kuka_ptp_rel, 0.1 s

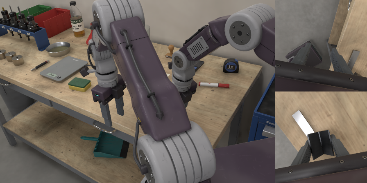R joints -28 62 72 -2 34 6, 527 53 967, 18 8 -98, 39 -92 0, 50. L joints 12 47 87 0 46 33, 490 279 1032, 0 0 -100, 71 -71 0, 55. Torso joints 808. Camera -247 274 1642, 81 -9 -57, -17 -98 -9

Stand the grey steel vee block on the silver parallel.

R: PTP_REL {A1 -0.27, A2 1.38, A3 -3.02, A4 1.13, A5 1.86, A6 -4.00}
R: GRIP(39.8)
